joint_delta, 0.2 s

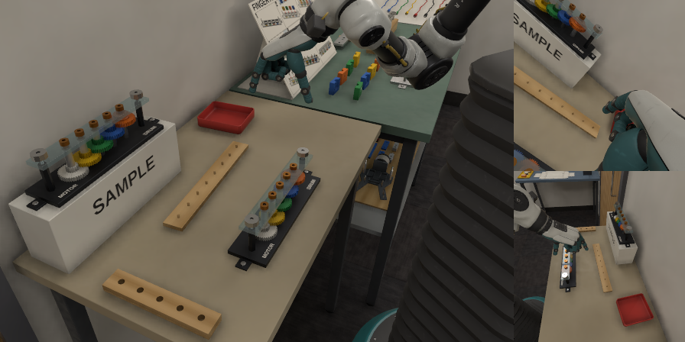R joints -4 26 132 -5 -106 55, 352 -375 222, -1 0 -100, 64 -77 0, 72, tips 15 -12 123, 15 106 124, 6 44 75, -10 40 66, -21 39 59. Torso joints 450. Base. Camera 765 300 608, -38 -71 -59, -88 47 0

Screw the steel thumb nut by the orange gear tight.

done
